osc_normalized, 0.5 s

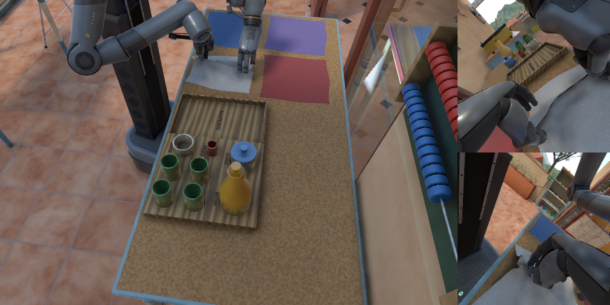R 257 -59 57, 0 0 -100, -26 97 0, 0, tips 19 43 121, 25 58 124, 6 48 124, -14 43 56. L 413 -25 50, 0 0 -100, -26 97 0, 49, tips 17 -14 124, 27 -80 125, 6 -80 125, -13 -41 67. Base. Camera 736 -952 836, -22 54 -81, 92 39 0

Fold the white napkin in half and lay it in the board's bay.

[0.033, 0.007, 0.136, 0.000, 0.000, 0.000, 1.00, 0.000, 0.000, 0.000, 0.000, 0.000, 0.000, 0.000, 0.000, 0.000, 0.000, 0.000, 0.000, 0.000, 0.000, 0.000, 0.000, 0.000, 0.000, -0.04, 0.000, 0.000, 0.000, 0.000, 0.000, 0.000, 0.000, 0.000, 0.000, 0.000, 0.000, 0.000, 0.000, 0.000, 0.000]
